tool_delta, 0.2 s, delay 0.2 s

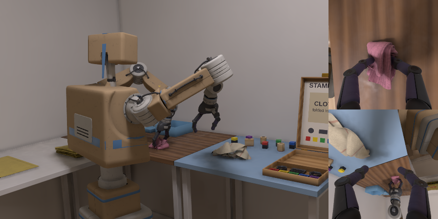R 166 364 1629, -14 91 40, -94 0 -33, 70, tips 0 -43 146, 0 43 147. L -54 502 1913, -28 93 25, 68 0 74, 33, tips 0 21 146, 0 -29 146. Base. Camera 521, -1 16 99, 100 5 0

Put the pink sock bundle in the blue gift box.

R500500500i500499500 L499501502499500500495t500492500i500499500
